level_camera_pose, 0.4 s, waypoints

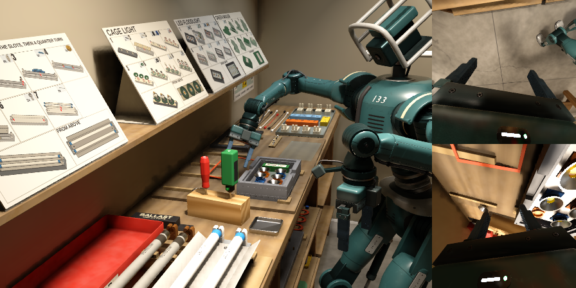R 58 567 1669, -35 86 -37, 93 36 -4, 64. L 287 492 945, 1 100 0, 62 0 78, 110. Base. Camera 675, -1 29 96, 100 2 0
R515642667465586463593536496064 L572623486501600500562500578110 B500500500

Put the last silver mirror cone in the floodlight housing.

R483653649481586452595504469064
